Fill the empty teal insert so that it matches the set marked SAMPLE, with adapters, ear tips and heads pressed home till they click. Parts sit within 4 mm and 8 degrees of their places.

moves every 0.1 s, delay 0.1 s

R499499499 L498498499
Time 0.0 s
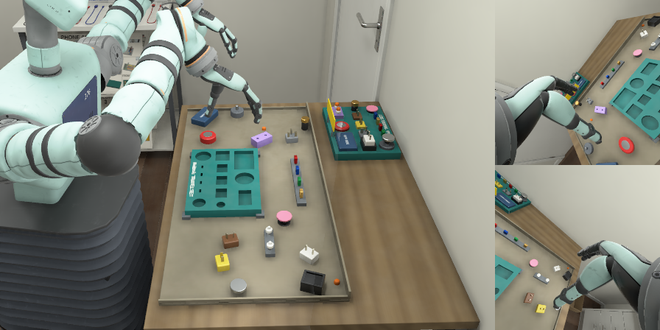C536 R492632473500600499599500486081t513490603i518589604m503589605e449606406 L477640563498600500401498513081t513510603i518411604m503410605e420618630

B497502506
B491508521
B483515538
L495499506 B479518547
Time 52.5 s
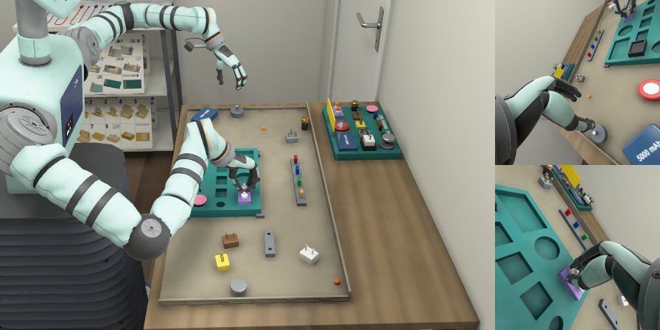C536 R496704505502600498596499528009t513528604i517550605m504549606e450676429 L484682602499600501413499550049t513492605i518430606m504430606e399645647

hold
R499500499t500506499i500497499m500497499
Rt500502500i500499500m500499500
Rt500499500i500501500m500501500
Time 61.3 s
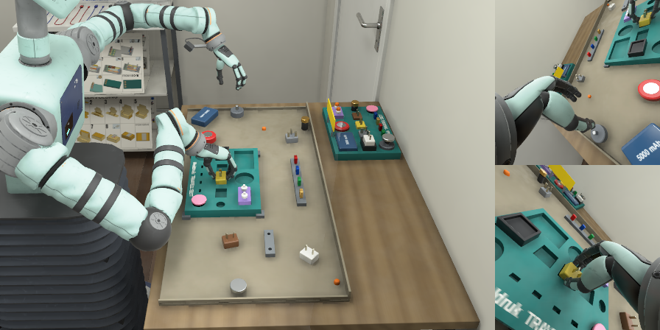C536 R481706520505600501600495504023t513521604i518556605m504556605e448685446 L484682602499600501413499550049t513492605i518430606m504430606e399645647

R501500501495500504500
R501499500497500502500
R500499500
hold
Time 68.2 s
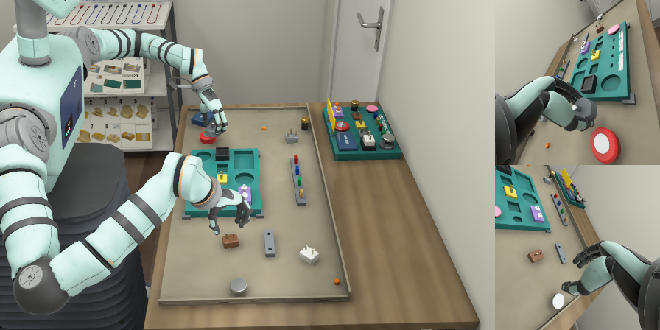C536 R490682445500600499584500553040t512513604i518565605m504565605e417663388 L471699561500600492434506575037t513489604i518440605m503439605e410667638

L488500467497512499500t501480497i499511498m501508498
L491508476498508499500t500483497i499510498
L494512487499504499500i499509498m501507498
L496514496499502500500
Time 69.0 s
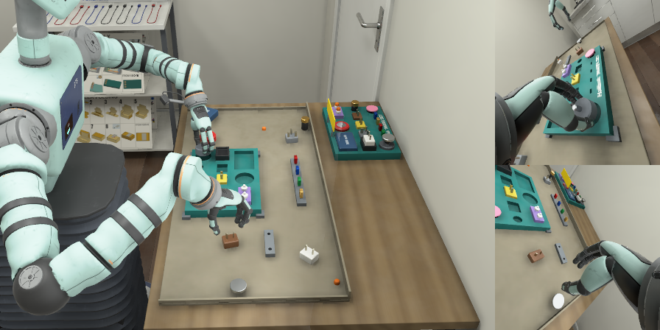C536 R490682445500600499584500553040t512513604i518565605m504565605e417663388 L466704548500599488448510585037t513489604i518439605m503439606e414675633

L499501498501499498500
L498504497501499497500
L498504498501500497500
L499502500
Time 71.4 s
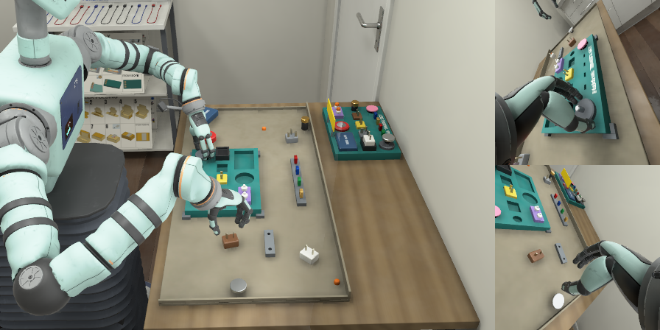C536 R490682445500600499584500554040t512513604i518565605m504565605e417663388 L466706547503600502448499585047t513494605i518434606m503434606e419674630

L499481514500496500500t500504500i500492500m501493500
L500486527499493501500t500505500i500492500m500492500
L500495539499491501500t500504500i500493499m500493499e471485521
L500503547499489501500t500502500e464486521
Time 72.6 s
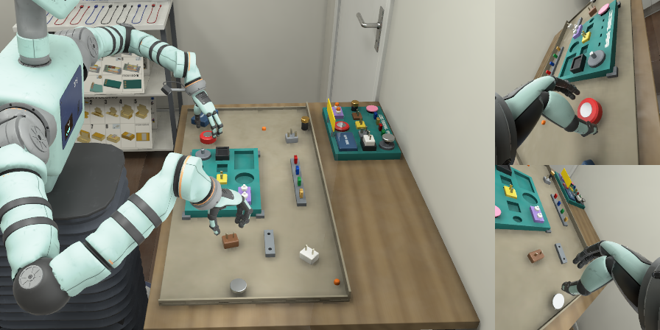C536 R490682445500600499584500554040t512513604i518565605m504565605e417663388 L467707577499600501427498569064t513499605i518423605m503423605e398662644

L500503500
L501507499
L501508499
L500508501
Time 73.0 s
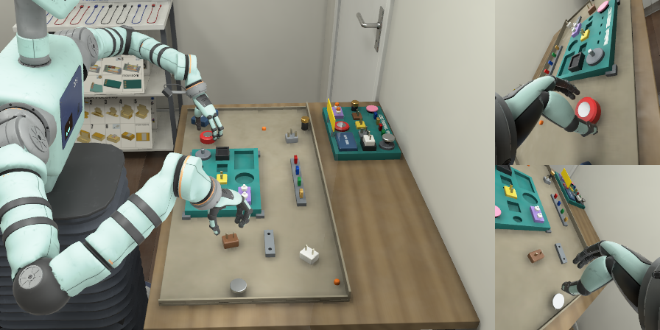C536 R490682445500600499584500554040t512513604i518565605m504565605e417663388 L468710576499600501427498569064t513499605i518423605m503423605e398664643

L499505501
hold
hold
Lt500498500i499504500m500503500
Lt500496500i499507500m500505500
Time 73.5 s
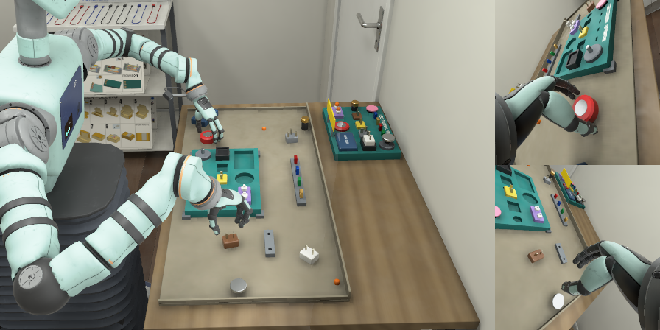C536 R490682445500600499584500554040t512513604i518565605m504565605e417663388 L468712577499600501427498569063t513499605i518424605m503423605e397665643

L499499500t500496500m500505500
Lt500496500i500506500m500505500
Lt500496500i500506500m500505500
Lt500496500i500505500m500505500
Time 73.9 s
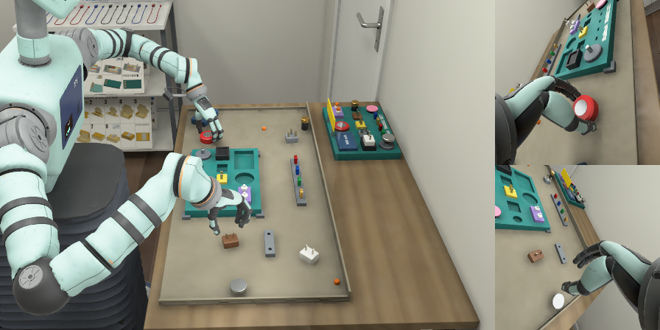C536 R490682445500600499584500553040t512513604i518565605m504565605e417663388 L468712577499600501427498569051t513494605i517432605m503430605e397665643

Lt500496500i500505500m500505500
Lt500501500i500499500m500505500
Lt500501500i500499500m500505500
Lm500502500
Lt500491500i500506500
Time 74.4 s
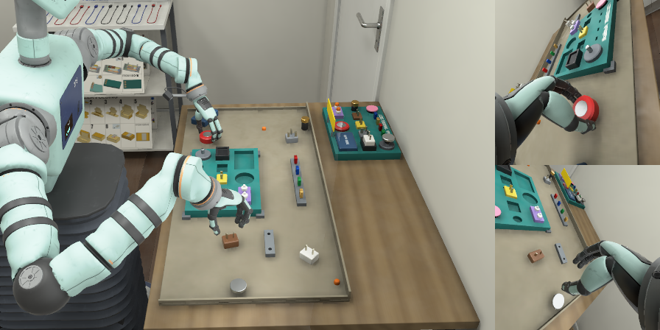C536 R490682445500600499584500554040t512513604i518565605m504565605e417663388 L468712577499600501427498569048t513494605i517433605m503436605e397665643

Lt501481498i500511499m500503499
L499498500t501475496i500514498m500506498
L499491500t501478497m500507498
L500483499t501477496i499516497m500510498
L501476497
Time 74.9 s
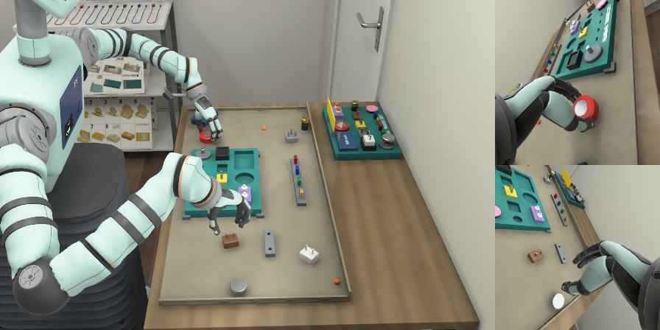C536 R490682445500600499584500554040t512513604i518565605m504565605e417663388 L468710577499600501427498569043t513491605i518435605m503435605e398663644

L502471493500499500500
L508475482500497501500
L515483470501496501500
L520490462502495501500
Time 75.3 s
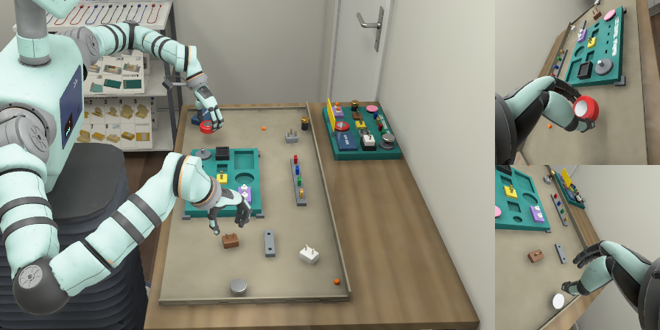C536 R489682445500600499585500553040t512513604i518565605m504565605e417663388 L471700571498600502425497567043t513491605i517435605m503436605e409661641

L521495458502494502500
L521497456502494502500e548518464
L521498454501494501500
L521498454501494501500
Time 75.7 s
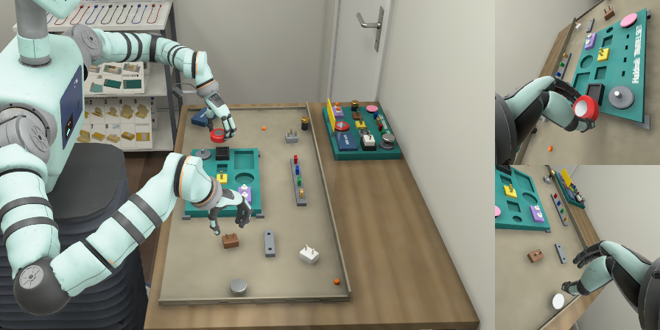C536 R490682445500600499584501554040t512513604i518565605m504565605e417663388 L481698552494600505420493560043t513491605i517435605m503436605e430668626

L521498454502494501500
L521498455502494501500
L521499457502494501500
L518503463502495501500
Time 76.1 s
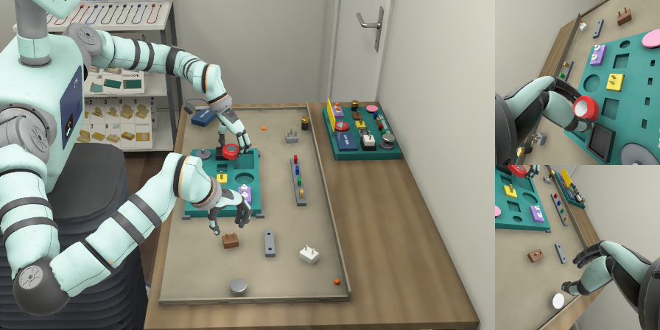C536 R490682445500600499584500553040t512513604i518565605m504565605e417663388 L490698532491599507415488552043t513491605i517435605m503436605e446668606

L514507470501496500500
L509511482
L504513492500499500500
L500508499
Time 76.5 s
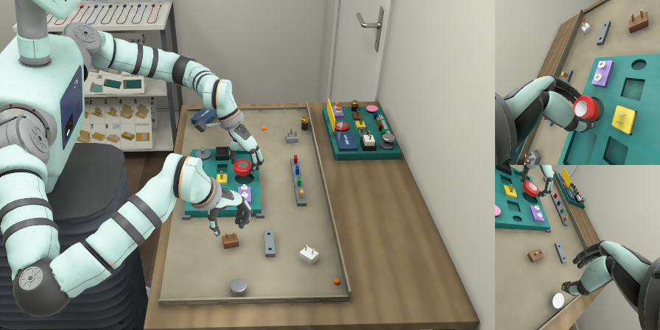C536 R490682445500600499584500553040t512513604i518565605m504565605e417663388 L496702521489599509413486547043t513491605i517435605m503436605e450669596

L499502501
L499499501499500499500
hold
hold
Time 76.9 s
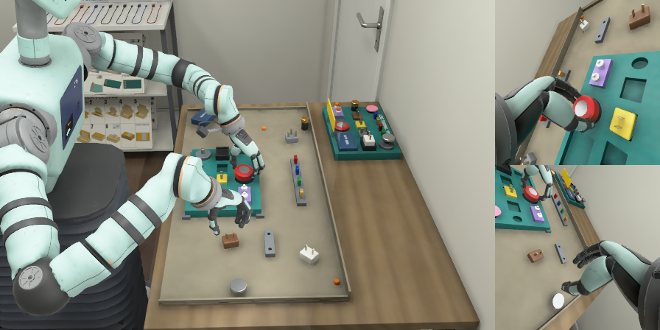C536 R490682445500600499584500553040t512513604i518565605m504565605e417663388 L497704521490599509413487547043t513491605i517435605m503436605e450670596

L500502502
L500504502499500500500
L499503501
L500502501
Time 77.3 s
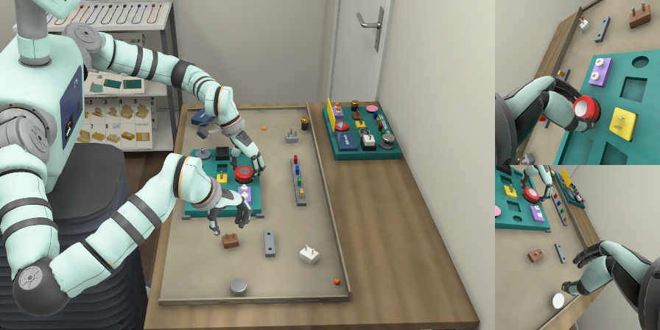C536 R490682445500600499584500553040t512513604i518565605m504565605e417663388 L497705521490599508413487547043t513491605i517435605m503436605e449671596

L500501500
L500500500
L500499500
L500499500499500499500
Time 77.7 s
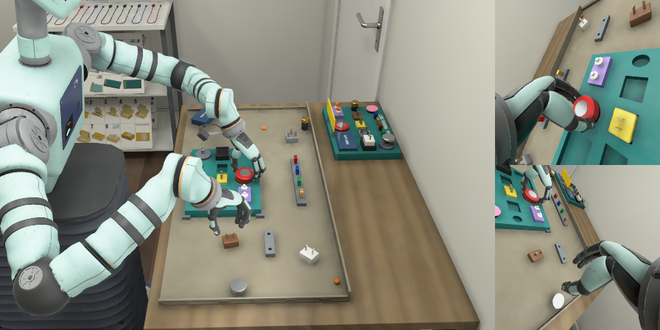C536 R490682445500600499584500554040t512513604i518565605m504565605e417663388 L497706521490599508413487547043t513491605i517435605m503436605e449671596

L499500501496500496500
L498501502494500494500
L497502503495500495500
L497502503496500496500
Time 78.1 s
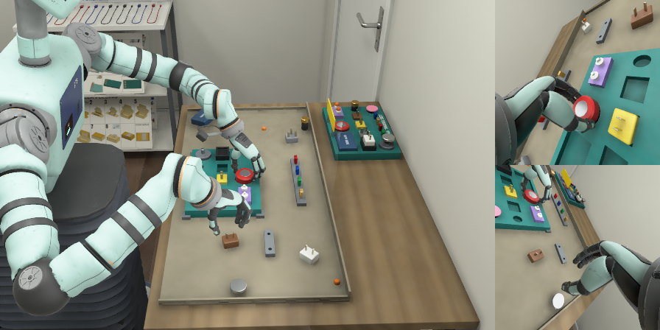C536 R490682445500600499584500554040t512513604i518565605m504565605e417663388 L497707521496600502412495548043t513492605i517436605m503437605e446675599

hold
L498500501499500499500
hold
hold
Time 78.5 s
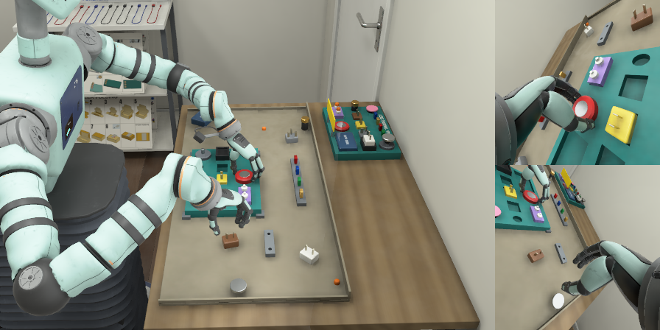C536 R490682445500600499584500554040t512513604i518565605m504565605e417663388 L497708521499600499412499548043t513492605i517436605m503437605e445676600

hold
L499499501t500488499i500507499m501504499
L499500501t500501500i500501500m500501500
Li500499500m500499500
Lt500501500i500498500m500498500
L499499500t500501500i500498500m500497500
L499497501t500502500i500497500m500496500
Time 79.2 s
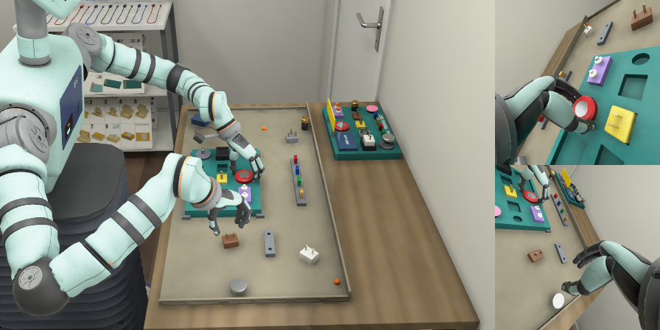C536 R490682445500600499584500554040t512513604i518565605m504565605e417663388 L497708521499600499412499548047t512494605i517434605m503435605e445676600

L502491505500499500500t500507500i500490500m500487500
L506486512500498500500t500497500i500502500m501500500
L513487524500495500500t500494500m501504500
L521490535500493500500t500489500i500504500m501505500
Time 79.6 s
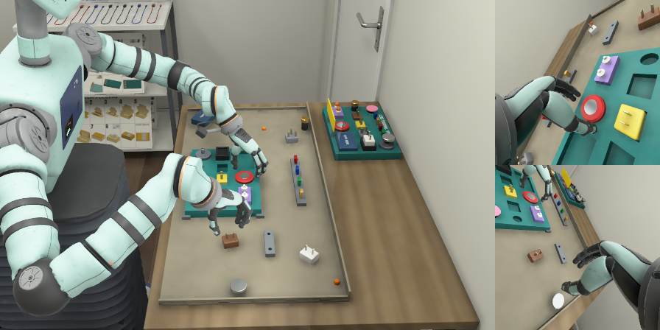C536 R490682445500600499584500554040t512513604i518565605m504565605e417663388 L500704526498600500410499544050t513494605i517432606m503432605e445673603

L525493542500491500500t500495500i500503500m500504500
L526495544501491500500t500496500
L528496544501491500500t500497500i500503500
L528496543500490499500t501488498i500508499m500504499
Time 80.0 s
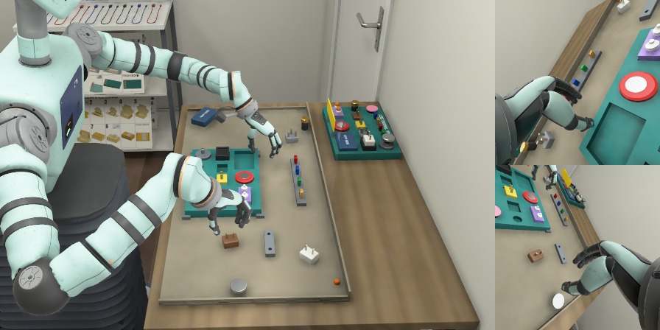C536 R490682445500600499584500553040t512513604i518565605m504565605e417663388 L512702545498600500405498532040t513488605i517435606m503435605e443669610

L527496543500490499500t500499500i500501500m500501500
L527495543501491500500t500501500i501498500m500499500
L528495544501491500500
L528495544500490499500m500499500
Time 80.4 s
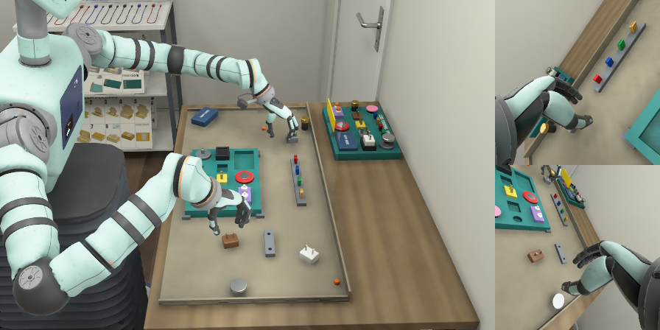C536 R490682445500600499584500554040t512513604i518565605m504565605e417663388 L525701564498600500402498518037t513485604i518436605m503436605e443666613

L528495545500490499500
L527495545501491499500
L526495542501491499500
L524497536501492499500
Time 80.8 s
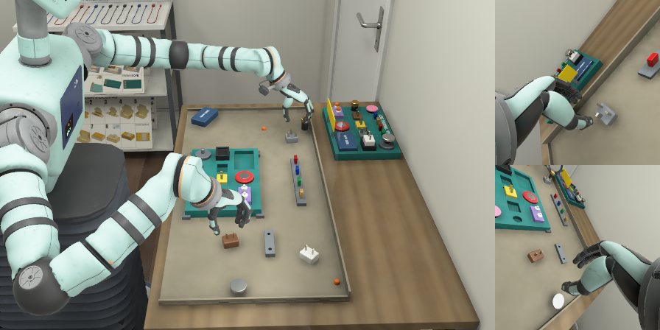C536 R490682445500600499584500553040t512513604i518565605m504565605e417663388 L538700584498600499400498504038t513486604i518435605m503435605e445662612

L517502525501494499500
L509506515501496499500
L503505507
hold
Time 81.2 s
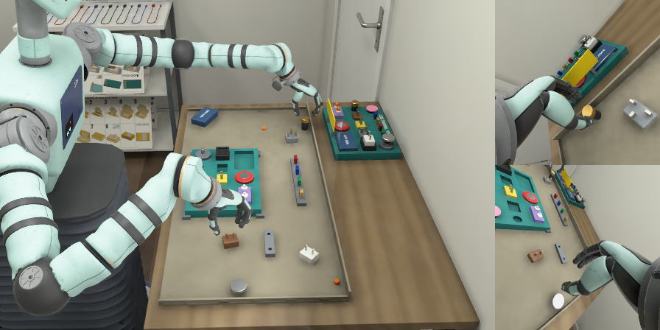C536 R490682445500600499584500554040t512513604i518565605m504565605e417663388 L543702592498600500400498497038t513486604i518435605m503435605e447661609

hold
hold
L498503500
L498507500
L497509500
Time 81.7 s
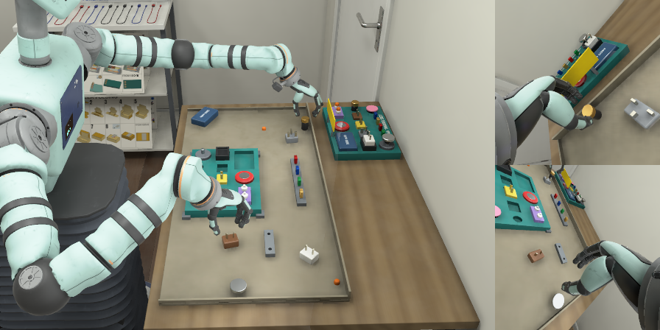C536 R490682445500600499584500553040t512513604i518565605m504565605e417663388 L543703592499600500400499497038t513486604i518435605m503435605e447662609

L497510500
L498506500
hold
hold
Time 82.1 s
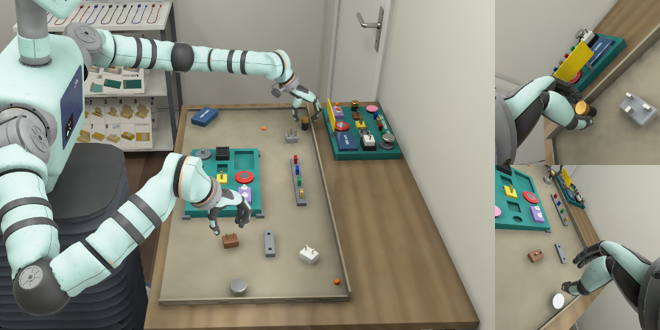C536 R490682445500600499584500554040t512513604i518565605m504565605e417663388 L543707592499600500400499497038t513486604i518435605m503435605e447663609

Lt500497500i500503500m500503500
Lt500495500i500505500m500505500
L499499500t500495500i500505500m500505500
Lt500495500i500505500m500505500
Lt500496500i500505500m500505500
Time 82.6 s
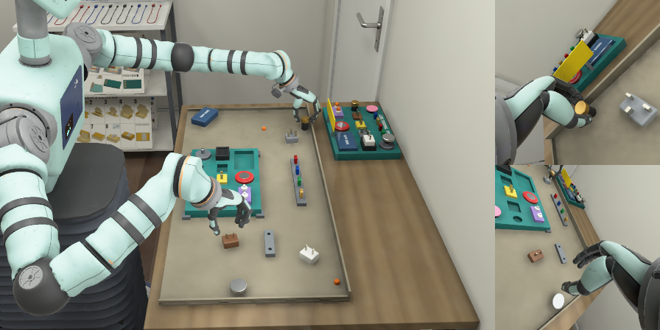C536 R490682445500600499584500554040t512513604i518565605m504565605e417663388 L543707592499600500400499497028t513481605i518441605m504441605e447663609

Lt500496500i500505500m500505500
Lt500496500i500505500m500505500
Lt500495500i500505500m500505500
Lt500499500i500501500m500501500
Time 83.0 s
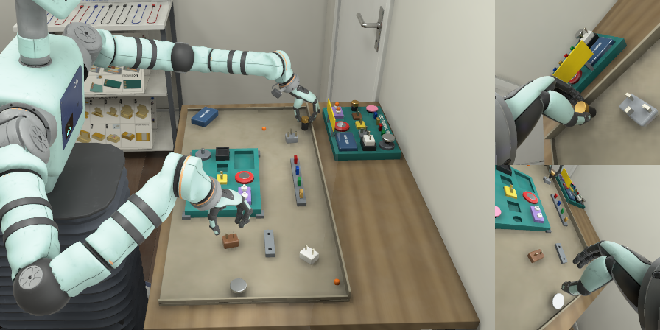C536 R490682445500600499584500554040t512513604i518565605m504565605e417663388 L543707592499600500400499497020t513478605i518446606m503446606e447663609

Lt500493498i499504499m500501499
Lt501486496i499508497m500503498
Lt501483494i499510496m500505497
L498497500t501484495
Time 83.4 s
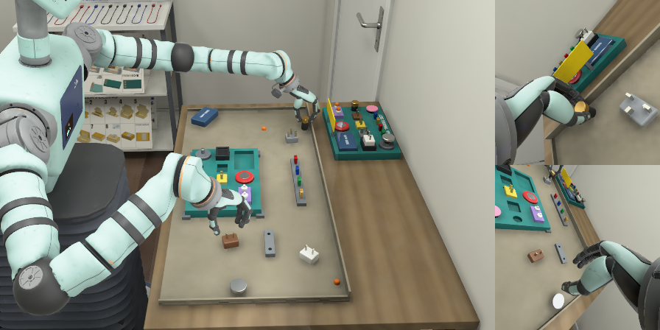C536 R490682445500600499584500554040t512513604i518565605m504565605e417663388 L543707592499600500400499497018t513477604i518446605m503446605e447663609

L498491500t501484495i499511496m500507498
L498483499
L496475497499500500500
L494471495
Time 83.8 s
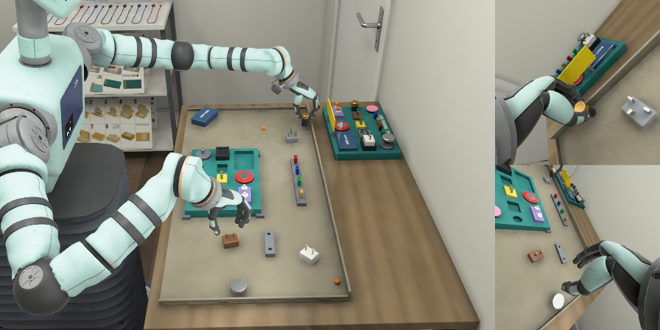C536 R490682445500600499584500554040t512513604i518565605m504565605e417663388 L542701591499600500400499497018t513476604i517446605m503446605e447661610

L488476485500501500500
L482484472500502500500
L476491464499503499500
L472496459499504499500
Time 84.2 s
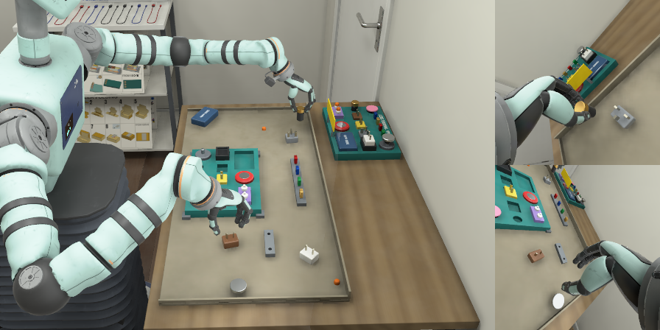C536 R490682445500600499584500554040t512513604i518565605m504565605e417663388 L535694580500600499400500500018t513476604i517446605m503446605e445661613

L471498457499504500500
L471498456499503500500
L472498456499503500500
L472498456498504500500
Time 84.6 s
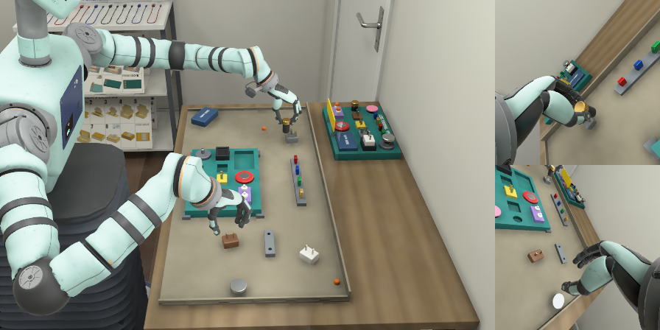C536 R490682445500600499584500554040t512513604i518565605m504565605e417663388 L523693561501600499400501505018t513476604i517446605m503446605e444664613

L472498457498504500500
L471498457499504500500
L471496458499503500500
L472495458499503500500
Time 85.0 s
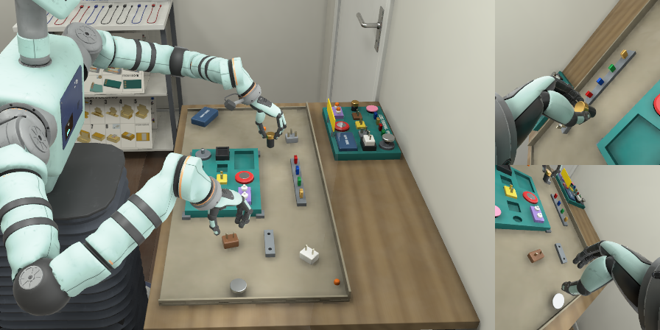C536 R490682445500600499584500554040t512513604i518565605m504565605e417663388 L511693542502600497401502510018t513476604i517446605m503446605e446667607

L473495458499504499500
L474496459499504499500
L473498459499503500500
L472498458499503500500
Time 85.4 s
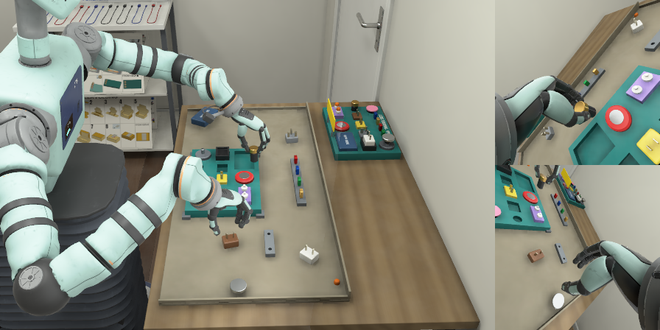C536 R490682445500600499584500553040t512513604i518565605m504565605e417663388 L500692523503600496401504515018t513476604i517446605m503446605e450669597

L472497458499504499500
L472497459499504499500
L474498460499504500500
L476500463499503500500t500484495i500511497
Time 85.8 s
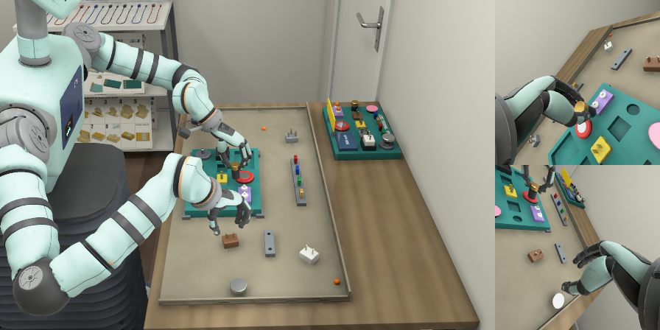C536 R490682445500600499584500553040t512513604i518565605m504565605e417663388 L488691504504600495402505521018t513476604i517446605m503446605e453671583

L481506472500502499500
L487513481500502499500
L492517490
L495516497
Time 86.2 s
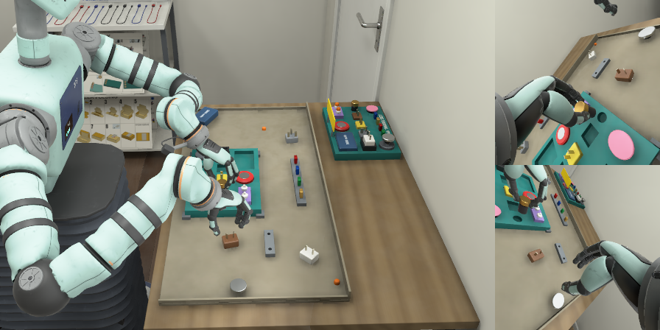C536 R490682445500600499584500554040t512513604i518565605m504565605e417663388 L482697494505600495403506523018t512476604i518446605m503446605e452674575

L498508501
L499502501
L499499501
hold
